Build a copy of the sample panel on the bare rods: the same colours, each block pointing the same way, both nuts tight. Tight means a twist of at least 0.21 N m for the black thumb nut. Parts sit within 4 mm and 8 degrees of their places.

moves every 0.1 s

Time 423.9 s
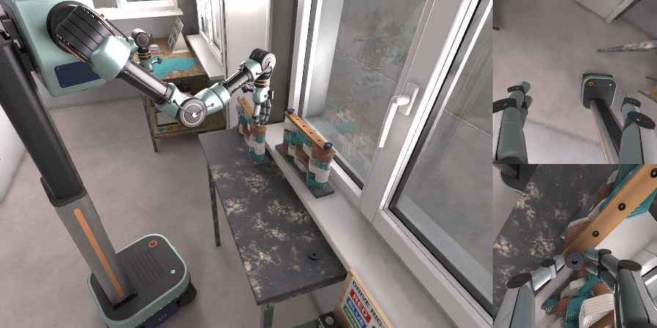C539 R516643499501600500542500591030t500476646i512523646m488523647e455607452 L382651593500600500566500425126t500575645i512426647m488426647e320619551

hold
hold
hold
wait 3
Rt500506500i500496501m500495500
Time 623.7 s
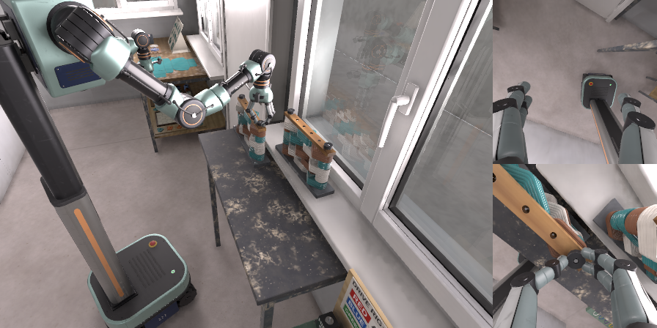C539 R515644499500600500592500461018t500482645i512517646m488517646e455607452 L382651593500600500566500425126t500575645i512426647m488426647e320619551

R500498499500504500500
R500498499500504500500
R499499499500499500500
hold
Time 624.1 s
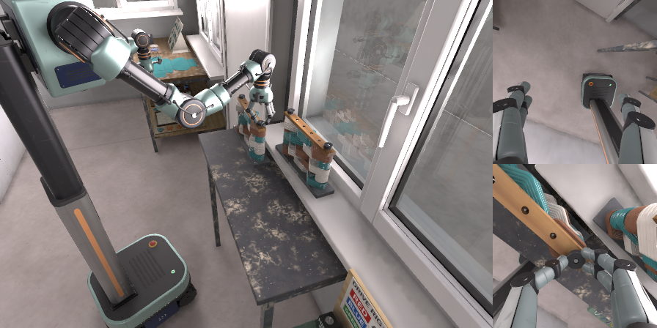C539 R515644499500600500592500460018t500482645i512517646m488517646e455607452 L382651593500600500566500425126t500575645i512426647m488426647e320619551

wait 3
Rt500515494i500488496m500488496
Rt500503499i500498499m500498499
Rt500499500i500501500m500501500
Rt500498500i500502500m500502500
Rt500497500i500503500m500503500
Rt500494500i500506500m500506500
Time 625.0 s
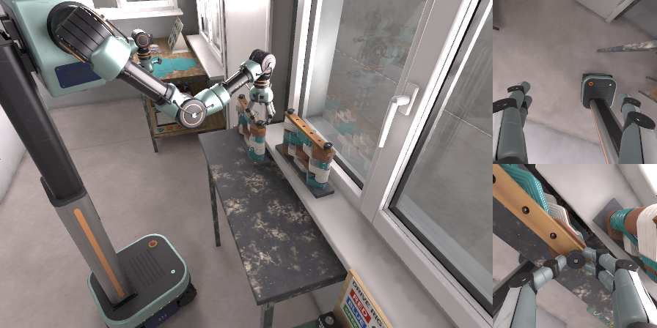C539 R515644499500600500592500460024t500479645i512520647m488520646e455607452 L382651593500600500566500425126t500575645i512426647m488426647e320619551

Rt500488500i500513500m500511500
Rt500491500i500510500m500509500
Ri500506500
hold
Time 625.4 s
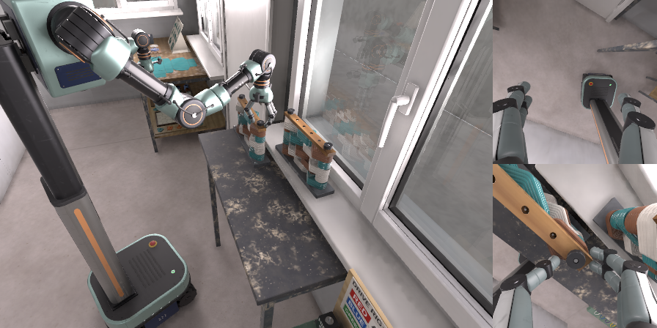C539 R515644499500600500592500460046t500468645i512531647m488531647e455607452 L382651593500600500566500425126t500575645i512426647m488426647e320619551

hold
hold
R500495499501500499500
R500492499501500497500
R500489499501500496500
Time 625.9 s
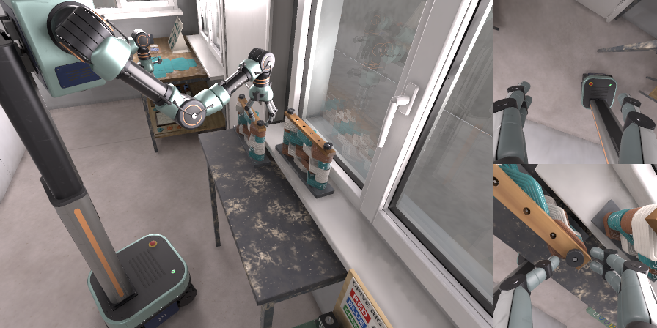C539 R516642499502600501592498460046t500468645i512531647m488531647e455608452 L382651593500600500566500425126t500575645i512426647m488426647e320619551

R500488499501500497500
R502491494501500497500
R504496488
R506499479
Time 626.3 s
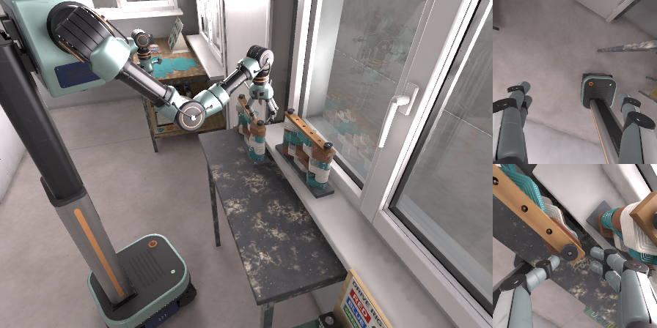C539 R517639496506600502592496460046t500468645i512531647m488531647e455608449 L382651593500600500566500425126t500575645i512426647m488426647e320619551

R507498473
R507498465500500499500
R506498460
R504499455
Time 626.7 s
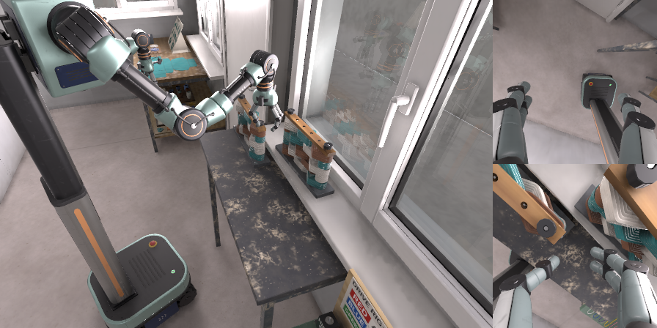C539 R520639482507600502592495460046t500468645i512531647m488531647e458609437 L383651593500600500566500425126t500575645i512426647m488426647e320619551

R503500454
R502501470
R500500489
hold
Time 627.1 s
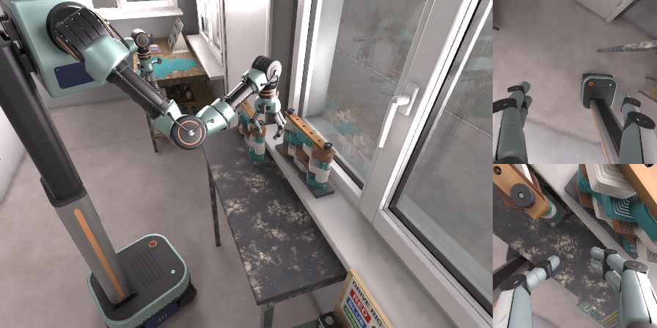C539 R521639471507600502592495460046t500468645i512531647m488531647e459608423 L382651593500600500566500425126t500575645i512426647m488426647e320619551

hold
hold
hold
R499500492500499501500t500491500i500508500m500509500
